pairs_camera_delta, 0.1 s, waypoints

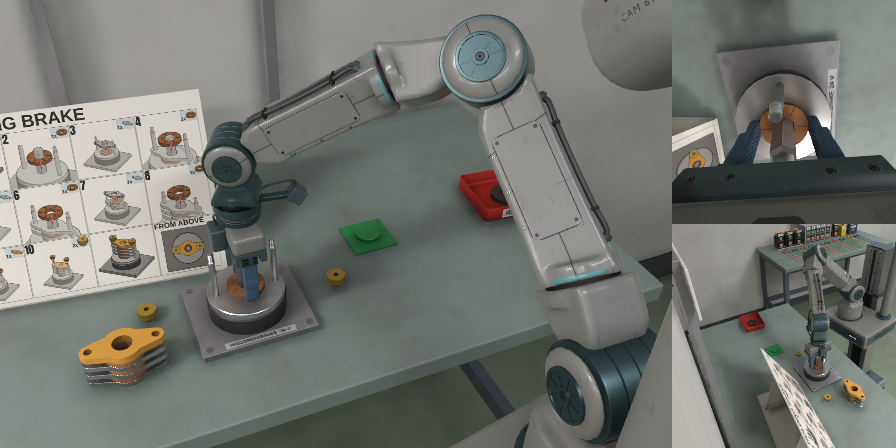R -138 84 1101, 1 79 61, 36 57 -74, 56. Camera 1657, -1 -79 -61

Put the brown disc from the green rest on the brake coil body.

position x=+0 y=+1 z=+1 rotation rx=+0.0 ry=-0.4 rz=-0.3 grip=-10
